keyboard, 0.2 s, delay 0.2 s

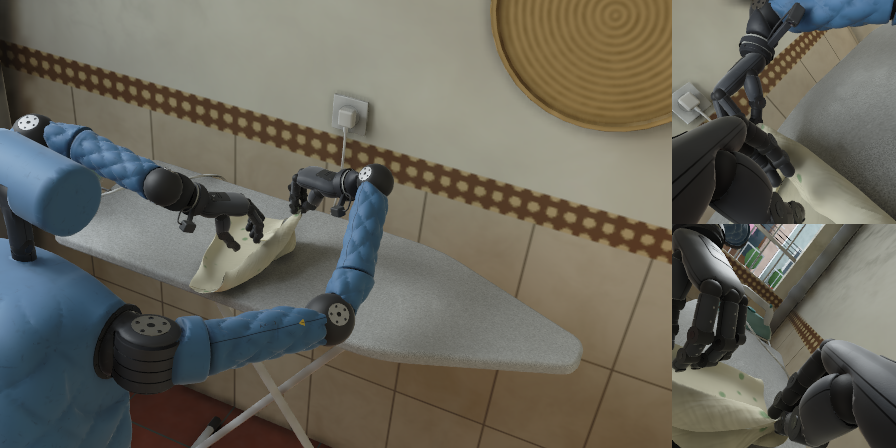R -15 950 1445, -34 91 26, -72 -42 55, 0, tips 11 40 123, 23 46 124, 6 53 126, -13 48 121. L -116 980 1360, 27 95 14, -85 31 -43, 26, tips 17 -26 124, 25 -68 125, 6 -68 125, -15 -68 121. Camera 1930, 4 56 83, 100 -7 0

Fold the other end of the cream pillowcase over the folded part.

L> a11 r5 w3 j1 z4
